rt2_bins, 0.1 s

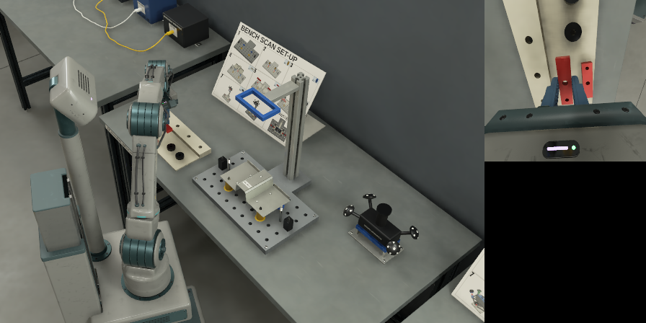R 222 499 69, 0 0 -100, -92 -38 0, 21. Base. Camera 4 -1141 1504, 21 68 -70, 96 -28 2

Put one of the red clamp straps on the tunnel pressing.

0 137 114 133 128 128 128 255 128 128 128
